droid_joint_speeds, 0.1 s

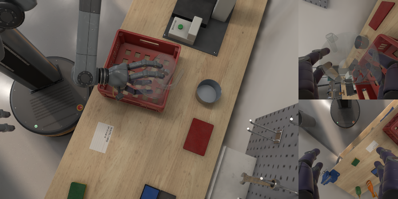R joints 131 26 -88 107 131 -97 -5, 449 50 433, 0 0 -100, 0 100 0, 151, tips 22 -87 176, 22 87 176, -22 87 176, -22 -87 176. L joints 24 115 -36 136 -149 92 -54, 451 610 237, 34 88 -33, 7 -37 -93, 105, tips 22 64 176, 22 -60 176, -22 -58 176, -22 63 176. Torso joints 698. Camera 715 472 1183, -20 9 -97, 41 91 0

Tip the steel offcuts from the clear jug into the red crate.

[0.00, 0.00, 0.00, -0.01, 0.00, -0.01, -0.01, 0.00, 0.000, 0.000, 0.000, 0.000, 0.000, 0.000, 0.000, 0.000, 0.000, 0.000, 0.000, 0.000, -0.25, 0.08, -0.09, 0.05, 0.11, 0.44, -0.49, 0.40, 0.000, 0.000, 0.000, 0.000, 0.000, 0.000, 0.000, 0.000, 0.000, 0.000, 0.000, 0.000, -0.005]
